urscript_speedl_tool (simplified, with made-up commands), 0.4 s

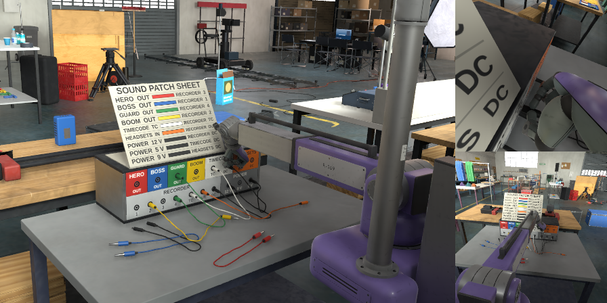R 29 618 1886, -37 91 18, 75 18 64, 0, tips 16 38 104, 20 56 104, 7 32 70, -8 29 64, -17 31 56. Base. Camera 751, 1 28 96, 100 -4 0

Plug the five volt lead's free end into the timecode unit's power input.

speedl(in_tool([0.008, 0.000, 0.004, 0.00, 0.00, 0.00]), a=5)
rq_move(254)
set_thumb([0.002, 0.003, -0.002])
set_index([0.004, -0.006, -0.008])
set_middle([0.000, 0.000, 0.000])
set_ring([0.000, 0.000, 0.000])
set_little([0.000, 0.000, 0.000])
set_base([0.000, 0.000, 0.000])
